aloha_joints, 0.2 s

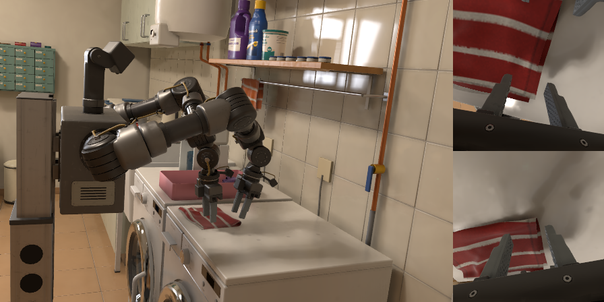R joints 115 2 -130 81 -57 45 -18, 534 -86 897, -25 2 -97, 10 -99 -5, 47. L joints 118 -19 -112 95 -63 19 29, 427 -93 891, 12 6 -99, 10 -99 -5, 47. Torso joints 636. Base. Camera -46 -1429 1375, 35 92 -18, 94 -34 8
[2.059, -0.333, -1.954, 1.656, -1.094, 0.331, 0.507, 0.43, 2.010, 0.038, -2.262, 1.417, -0.996, 0.786, -0.306, 0.43, 0.636, 0.000, 0.000, 0.000]

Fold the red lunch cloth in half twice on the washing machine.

[2.042, -0.347, -1.965, 1.643, -1.089, 0.318, 0.511, 0.43, 1.987, 0.042, -2.253, 1.412, -1.008, 0.770, -0.320, 0.43, 0.636, 0.000, 0.000, 0.000]
